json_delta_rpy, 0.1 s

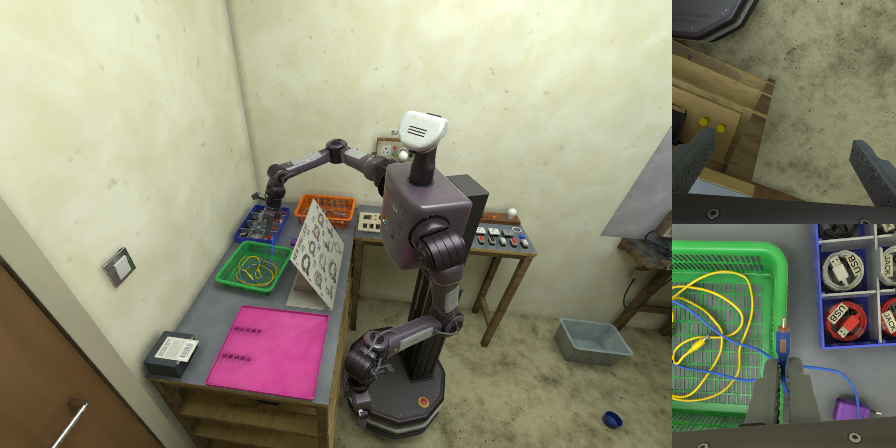R 559 -410 953, 27 -5 -96, -32 -95 -4, 7. L 323 368 841, 0 0 -100, 0 100 0, 110. Base. Camera 469 775 1818, -16 -79 -59, -98 19 0

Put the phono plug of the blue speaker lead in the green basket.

{"right": {"position": {"x": 20.4, "y": -6.8, "z": -7.5}, "rotation": {"roll": -2.3, "pitch": -0.7, "yaw": 6.0}, "grip": 0.00}, "left": {"position": {"x": 0.5, "y": 0.3, "z": -0.3}}}
